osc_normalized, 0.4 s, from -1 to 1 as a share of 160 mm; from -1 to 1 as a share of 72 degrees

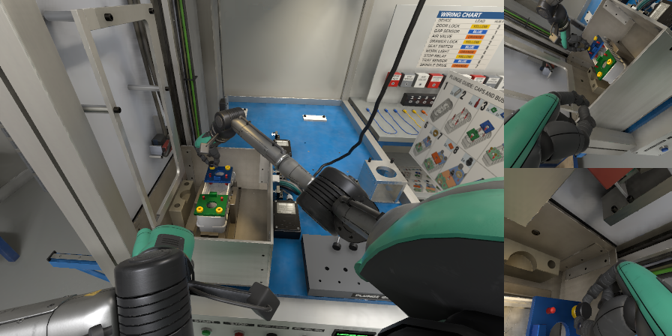R 675 -315 983, 9 -20 -97, 90 44 0, 8, tips 15 30 124, 15 63 125, 6 44 73, -10 40 64, -21 39 58. L 319 -62 1072, 26 25 -93, -83 55 -9, 0, tips 33 -78 95, 29 -110 121, 5 -40 64, -10 -37 59, -22 -38 54. Base. Head -36 36. Camera 83 -51 1438, 65 -47 -60, -58 -81 2

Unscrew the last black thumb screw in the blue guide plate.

[0.000, -0.002, 0.001, 0.002, -0.005, 0.388, 1.00, 0.002, 0.020, -0.009, 0.007, -0.009, -0.004, 0.001, 0.002, -0.019, 0.000, 0.000, -0.016, -0.002, -0.001, -0.009, 0.000, 0.000, 0.000, 0.000, 0.000, 0.000, 1.00, 0.000, 0.000, 0.000, 0.000, 0.000, 0.000, 0.000, 0.000, 0.000, 0.000, 0.000, 0.000, 0.000, 0.000, 0.000, 0.000, 0.000, 0.000, 0.000, 0.000]
